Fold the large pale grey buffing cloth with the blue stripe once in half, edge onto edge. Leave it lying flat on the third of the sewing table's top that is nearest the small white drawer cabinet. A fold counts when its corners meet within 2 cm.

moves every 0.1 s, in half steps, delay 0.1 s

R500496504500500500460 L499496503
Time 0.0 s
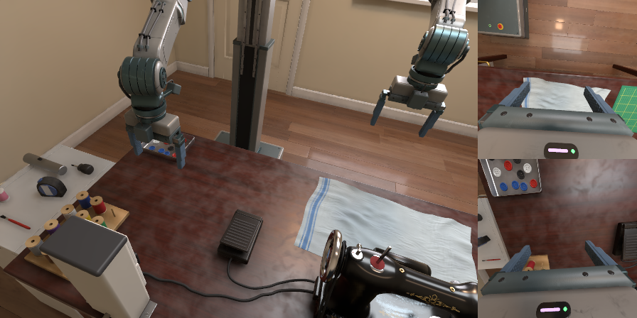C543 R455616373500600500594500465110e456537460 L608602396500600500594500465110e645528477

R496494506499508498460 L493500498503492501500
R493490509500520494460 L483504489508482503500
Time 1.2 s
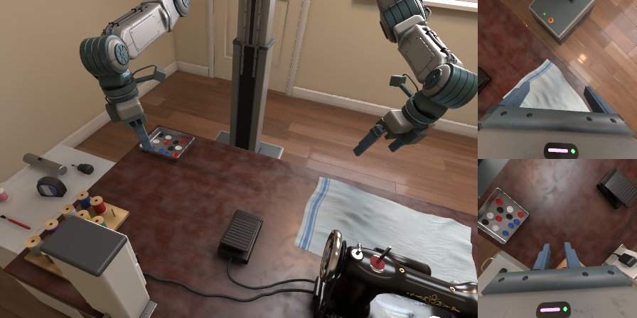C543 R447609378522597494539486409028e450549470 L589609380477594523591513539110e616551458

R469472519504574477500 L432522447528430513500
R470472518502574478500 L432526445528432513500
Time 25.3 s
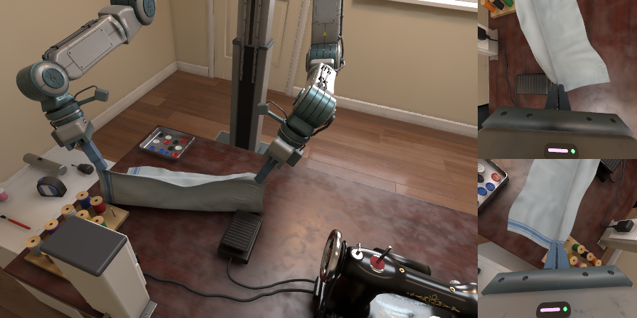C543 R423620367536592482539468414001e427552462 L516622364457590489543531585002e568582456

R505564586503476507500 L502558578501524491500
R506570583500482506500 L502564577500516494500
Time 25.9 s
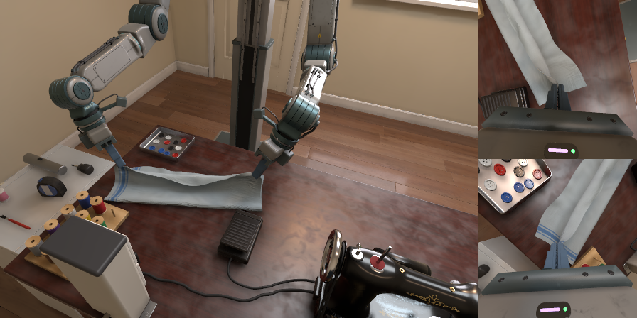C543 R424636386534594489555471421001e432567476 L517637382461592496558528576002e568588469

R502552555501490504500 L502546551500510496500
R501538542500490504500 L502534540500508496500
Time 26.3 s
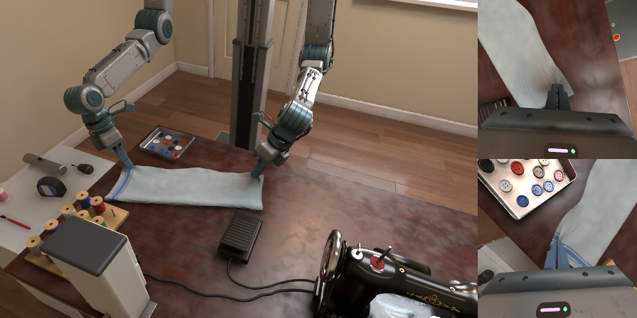C543 R424644394532594491559473424001e433573483 L517644389463593498562527573002e567589476

hold
hold
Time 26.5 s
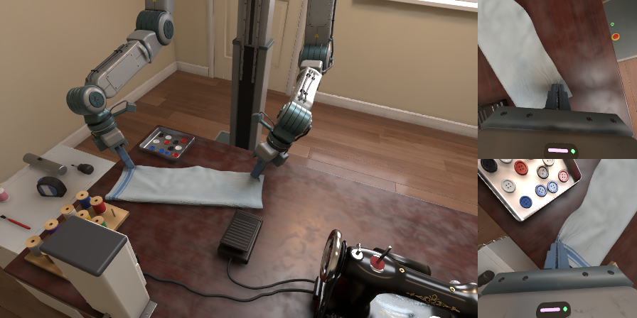C543 R425645395532594492560473425001e434574484 L517645390463593498563527573002e567590477

hold
hold
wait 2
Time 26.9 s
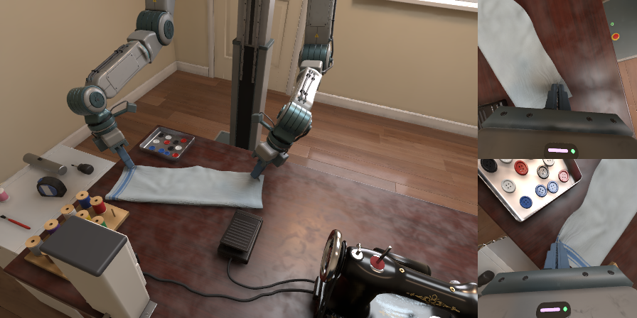C543 R425645395532594492560473425001e434574485 L517645390463593498563527573002e567590477

L501498502
L503498501
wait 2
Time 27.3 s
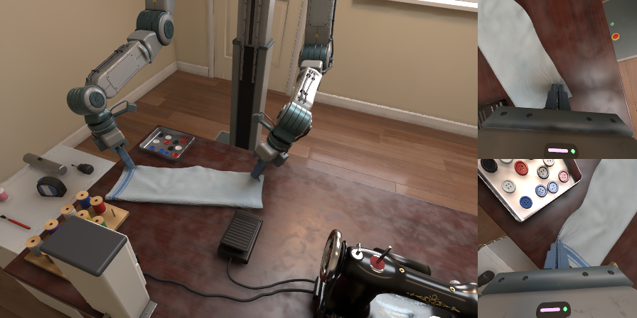C543 R425645395532594492560473425001e434574485 L517646390463593498563527573002e567590477

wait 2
R499498503500500500520 L499498503500500500520
hold
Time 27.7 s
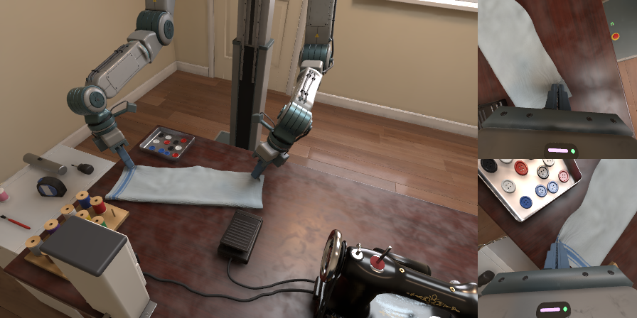C543 R425645395532594492560473425001e434574485 L517646390463593498563527573002e567590477

hold
hold
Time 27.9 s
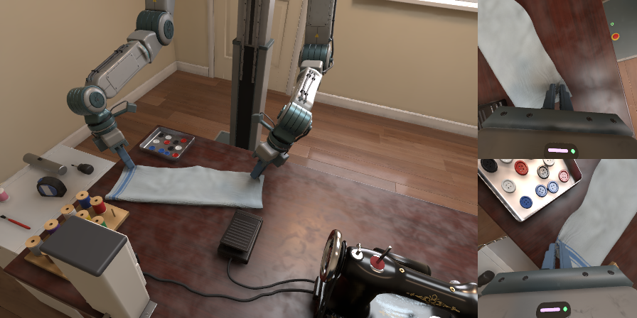C543 R425645395532594492560473425018e434574485 L517646390463593498563527573019e567590477

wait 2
R501488502 L501488502
R499472503501500502500 L500472500497500499500
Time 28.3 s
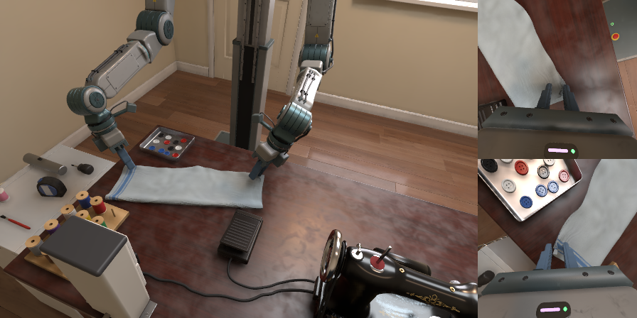C543 R425645395532594492560473425021e434574485 L517646390463593498563527573022e567590477

R497466503505500509500 L499466496489500498500
R493472503511498517500 L494470490479500495500
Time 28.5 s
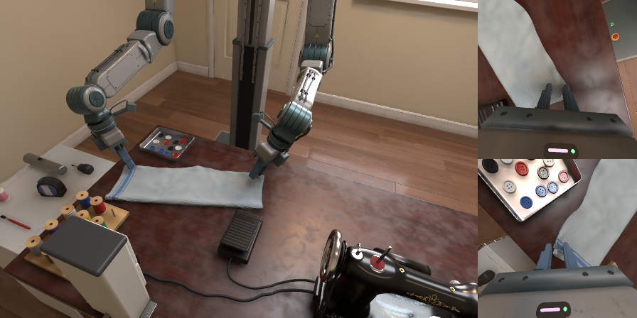C543 R425644395532595492560473425021e434574485 L517645390463593498563527573022e567590477

R491484504516498524500 L490482485469500493500
R489492504517498528500 L487490482465502492500
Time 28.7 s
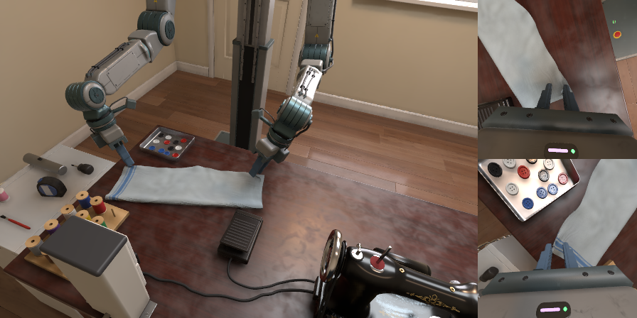C543 R424642395528596494561477424021e435574484 L517642390464593494563529571022e567590479

R491498504517498528478 L487494482465502492478
R491498504516498526500 L487496483469500493500
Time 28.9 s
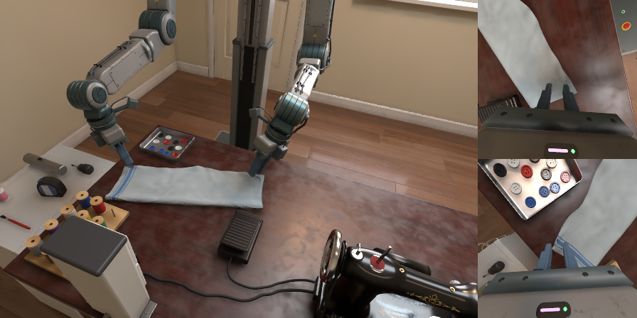C543 R423641395521598498563485424021e437573482 L516641388466593485564534568022e566591481

R493504503512498521500 L491502487474500495500
R497514503 L493516492
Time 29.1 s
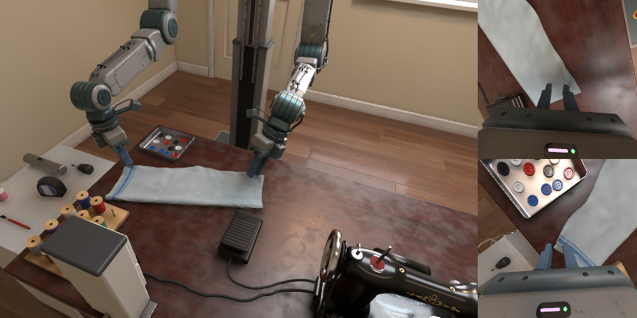C543 R422641396514599503564493424020e438572480 L515641386468592477565539565022e564591484

R497524503 L497526497
R499528503 L501526502
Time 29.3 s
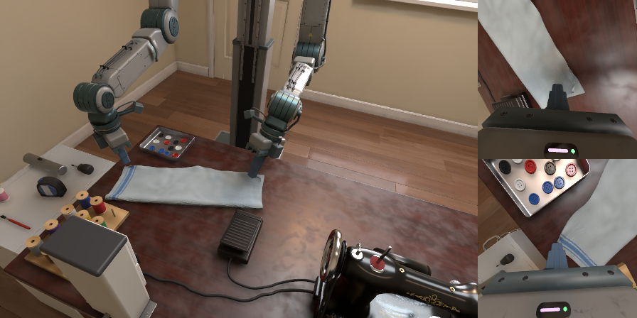C543 R422642396509599506565498424000e439571479 L514642385469591472566542563000e563592486

R499524503501500502500 L507520506
R499520503 L511512513
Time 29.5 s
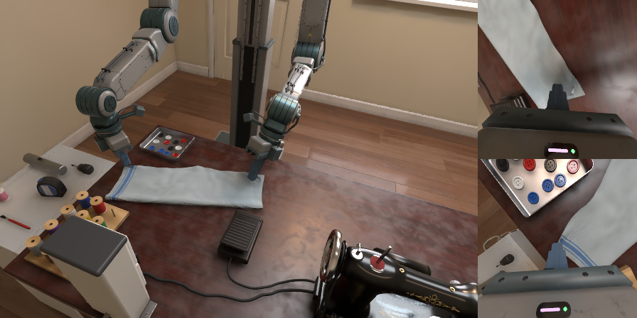C543 R422645396509599506565499424000e439570478 L514644385469591471566542562000e563592486

R499514503 L518504519
R501508502 L522500524
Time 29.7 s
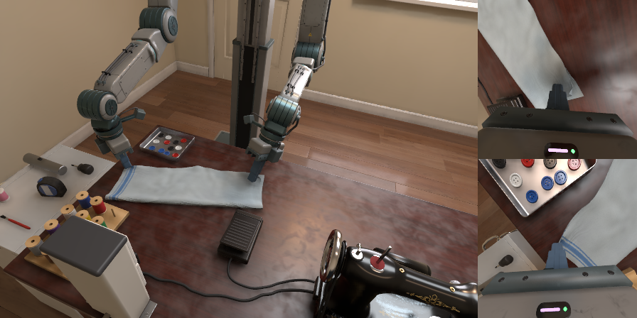C543 R422647396508599507565500424000e439569478 L515646386469591471566542562000e563592487

R501508504 L527498526
L527498526
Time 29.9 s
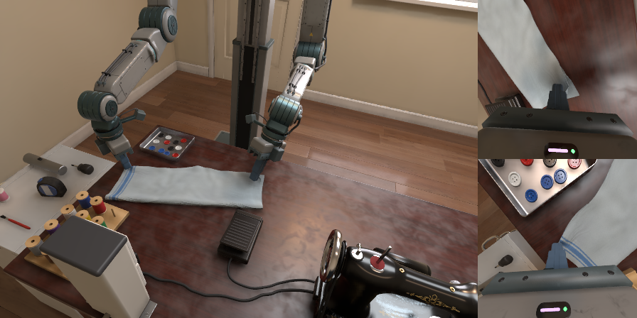C543 R422647396508599507565500424000e439569477 L517646387469591471566542562000e565592489

R499500503 L526494524
R499488503 L525488525
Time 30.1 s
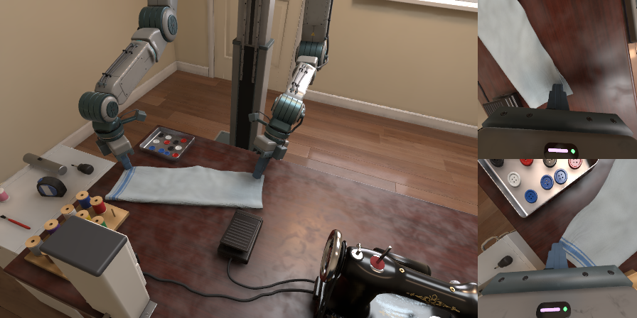C543 R422648396508599507565500424000e438569477 L519646389469591471566542562000e567592491

R497472503499500498500 L521476522502500499500
R493452503497502497500 L518458514504498499500
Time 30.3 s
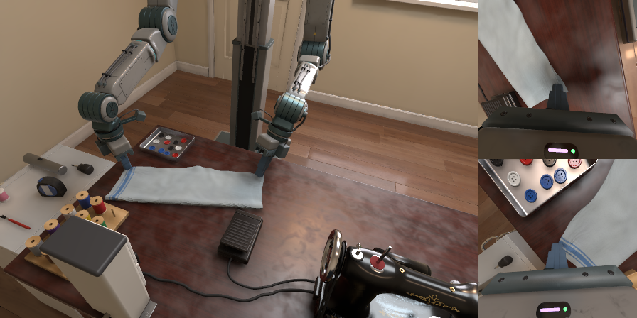C543 R422647396508599507565500424000e439569477 L521646391469591471566542562000e569592492

R484430504493504494540 L518444508509496496540
R469416503489510489540 L525434503517492494540
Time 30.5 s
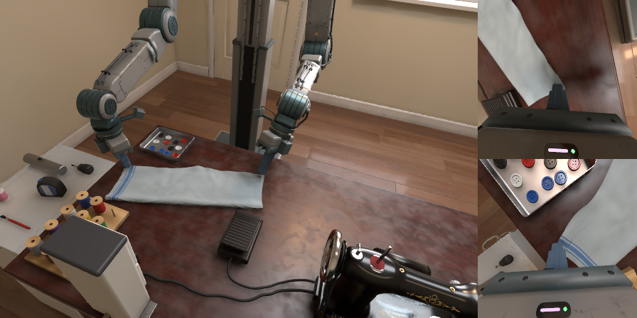C543 R422645396509599506565499424000e439570478 L522643393469591472566542563000e571592493

R461410504486512486540 L530430501524488491540
R456414504486514486540 L536432499528486489540
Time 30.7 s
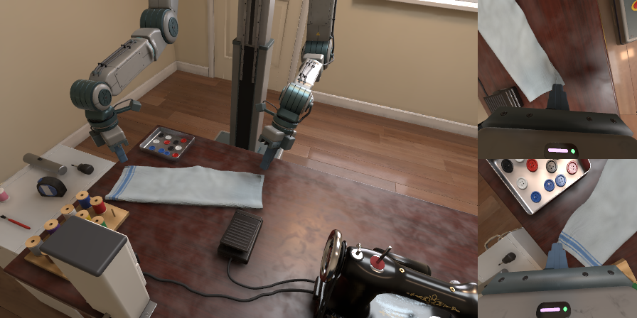C543 R420639396511599504563496422000e438572480 L524638393471592474565539565000e573591492

R461424504487512488540 L534436500529488491540
R469438503488510490529 L532442500525488493529
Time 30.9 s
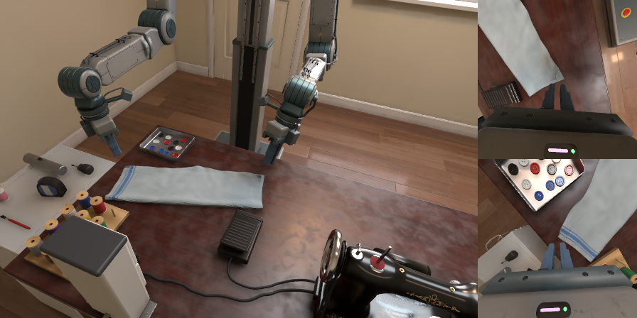C543 R416632396515599499560490420021e435573483 L527633393474595480564532570021e574591488

R478454504491506493500 L526450501521490494500
R488470502 L522458502517492494500
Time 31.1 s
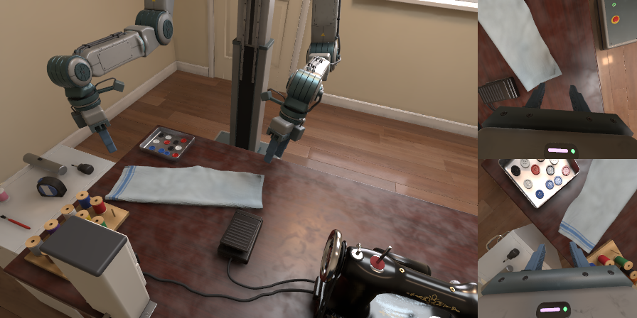C543 R413627396518598495557486419050e433574485 L529629393477596486562525574050e576590483

R494484502497502497500 L516470502513494495500
L510482503
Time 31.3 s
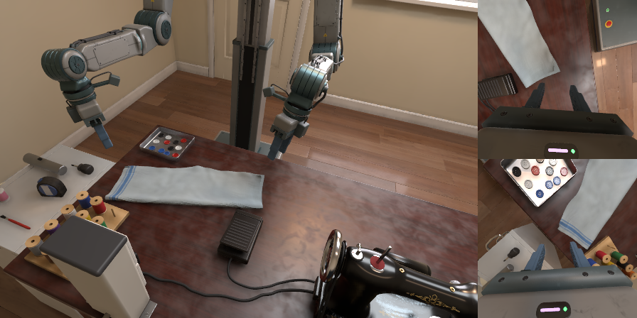C543 R412624396519598493556483419050e431574486 L531625393479597491560521577050e577589480

hold
hold
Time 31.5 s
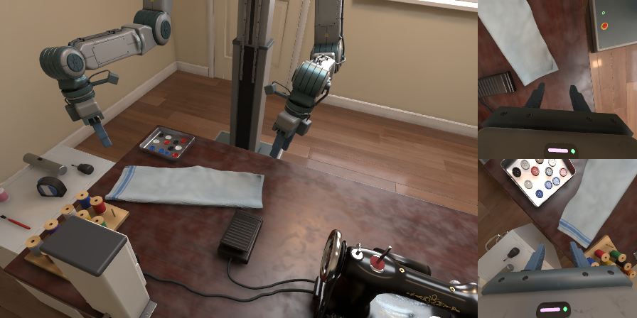C543 R412623396520598493555483418050e431574486 L532624393480598493560518578050e577589479

hold
hold
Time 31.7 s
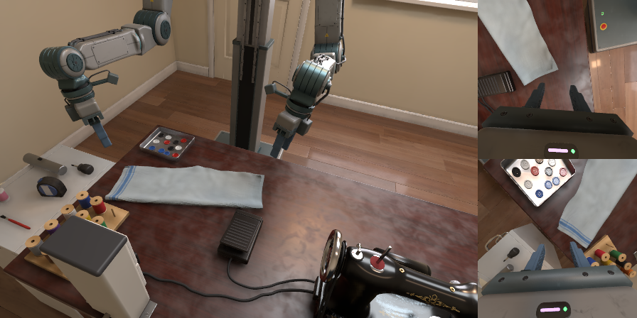C543 R412623396520598493555483418050e431574486 L532623393480598494559517579050e577589478

L485514495493504503460
L472530487485508506460
L456548480479510506460
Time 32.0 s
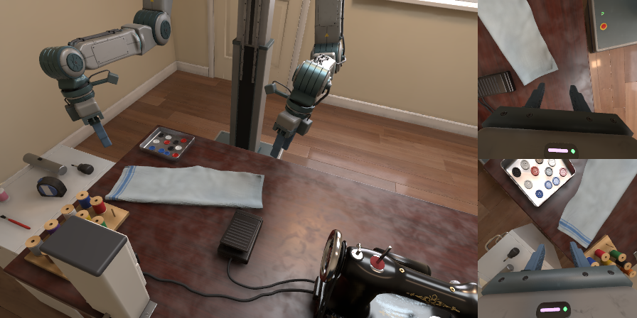C543 R412623396520598493555483418050e431574486 L532624392480598493560518578050e577589478

L446554478473512508460
L441558475471514509475
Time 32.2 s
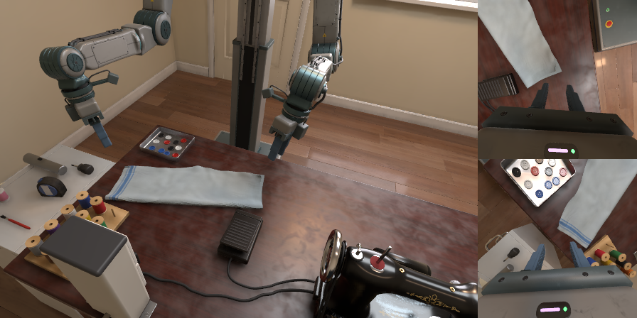C543 R412623396520598493555483418050e431574486 L529627391478597489561523576025e574590480

L441558475471514509500
L448554477473512508500
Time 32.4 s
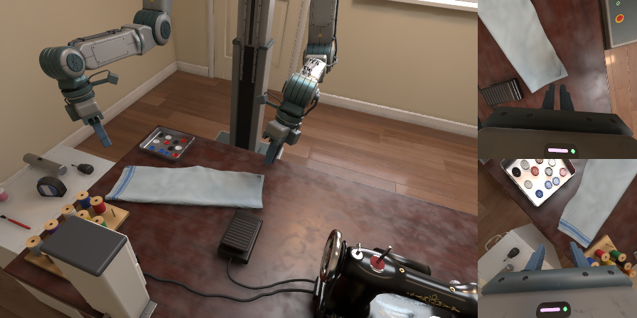C543 R412623396520598493555483418050e431574486 L525632389475595483563530572010e571590482

L454548481477510507500
L467544487483506506500
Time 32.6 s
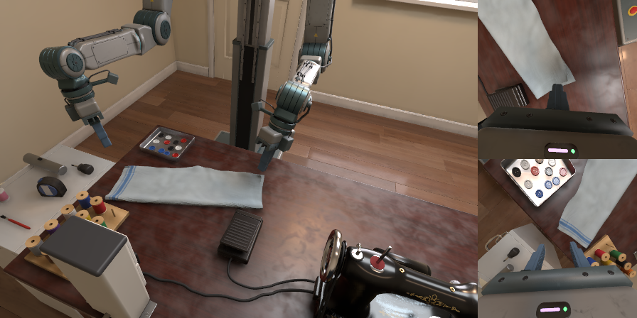C543 R412623396520598493555483418050e431574486 L520637387472593477565536567000e567591484

L482540492
L494534500
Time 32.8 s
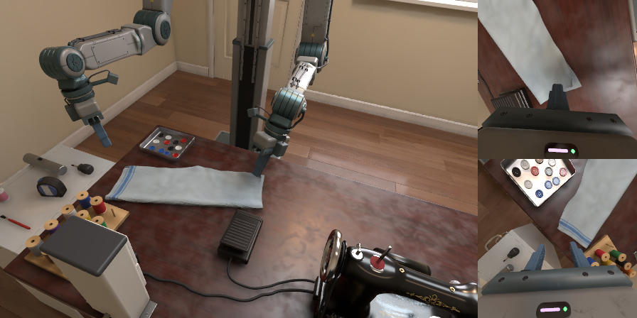C543 R412623396520598493555483418050e431574486 L517640385470591472566541563000e565591486

L502526506
L509516512
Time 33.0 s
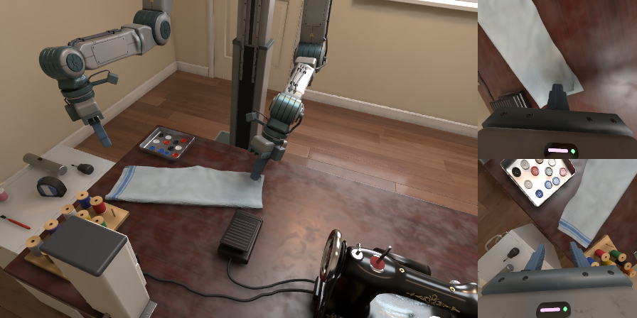C543 R412623396520598493555482418050e431574486 L516644385469591471566542562000e564591486

L515508516
L521502520
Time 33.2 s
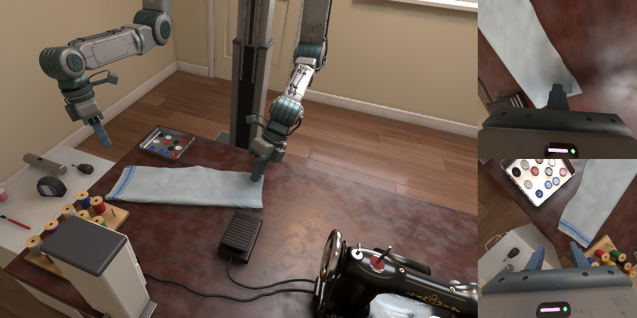C543 R412623396520598493555483418050e431574486 L517646385469591471566542562000e565592487

L526500524
L527498526
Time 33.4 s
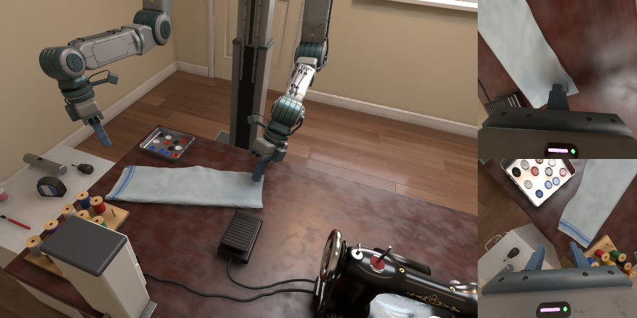C543 R412623396520598493555483418050e431574486 L518646387469590471566543562000e566592488

L528496528
L527490526
